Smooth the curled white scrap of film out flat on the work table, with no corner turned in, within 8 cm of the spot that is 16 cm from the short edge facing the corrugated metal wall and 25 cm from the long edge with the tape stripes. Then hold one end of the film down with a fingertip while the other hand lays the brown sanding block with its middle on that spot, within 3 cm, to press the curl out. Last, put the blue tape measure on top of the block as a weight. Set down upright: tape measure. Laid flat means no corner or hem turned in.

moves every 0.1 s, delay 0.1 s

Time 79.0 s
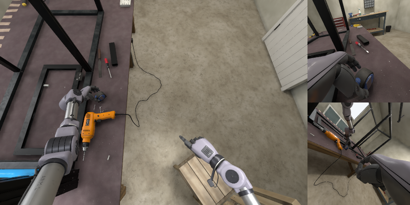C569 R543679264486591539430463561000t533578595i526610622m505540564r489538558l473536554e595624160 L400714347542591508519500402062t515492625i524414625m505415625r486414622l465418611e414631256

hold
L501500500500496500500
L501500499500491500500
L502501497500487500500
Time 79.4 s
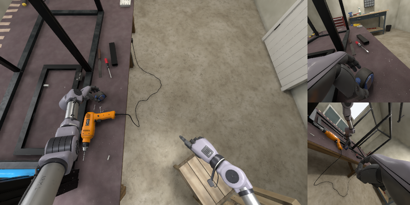C569 R543679264486591539430463561000t533578595i526610622m505540564r489538558l473536554e595624160 L400714347541591509523500403062t515492625i524414625m505415625r486414622l465418611e415633253

L502501496501484500500
L502500497501482500500
L503500497500481500500
L503500498500482500500
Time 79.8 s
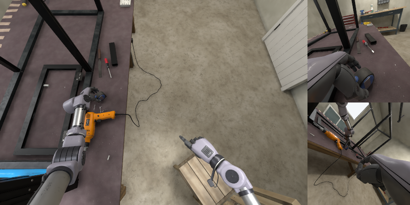C569 R543679264486591539430463561000t533578595i526610622m505540564r489538558l473536554e595624160 L400714346538591518544500410062t515492625i524414625m505415625r486414622l465418611e420640244

L503500498501484500500
L502501498501487500500
L501500499501490500500
L501500500500495500500
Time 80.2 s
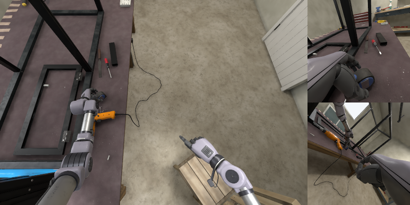C569 R543679264486591539430463561000t533578595i526610622m505540564r489538558l473536554e595624160 L401714346533591526562500422062t515492625i524414625m505415625r486415622l465418611e425643241

hold
hold
Lt500499500i500502500m500502500r500502500l499495498
Lt500495500i500505500m500505500r500505500l500499498
Lt500492500i499508500m500509500r501508500l500502498
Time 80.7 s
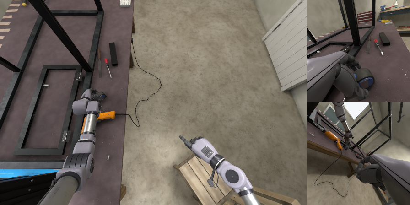C569 R543679264486591539430463561000t533578595i526610622m505540564r489538558l473536554e595624160 L401714346532591527564500423061t515491625i524415625m505416625r486415622l464417611e425643241

Lt500490500i499510500m500510500r501510500l501507499
Lt500489500i499511500m500511500r501511500l502508499
Lt500490500i499511500m500511500r501511500l502509500
Lt500490500i499511500m500511500r501511500l502510500
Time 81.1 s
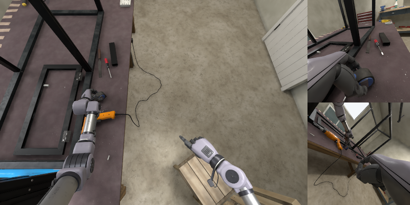C569 R543679264486591539430463561000t533578595i526610622m505540564r489538558l473536554e595624160 L401714346532591527564500423037t515480625i523427625m505428626r487428622l466425609e425643241

Lt500490500i499510500m500506500r501506500l502510500
Lt500498499i500502499m500501499r500505500l502508500
Lt501491497i500503498m500501498r500502499
Lt502484495i500506497m500503498r500503499
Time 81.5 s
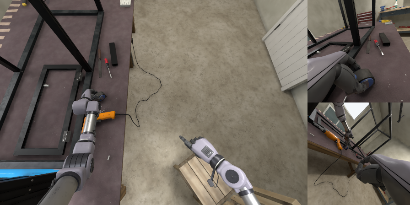C569 R543679264486591539430463561000t533578595i526610622m505540564r489538558l473536554e595624160 L401714346532591527564500423029t515477625i522432626m505433626r488435622l468436609e425643241

Lt502482495i499508498r500503499
Li499509498m500505499r500503499
Lt501483496l500501500
Li499510498
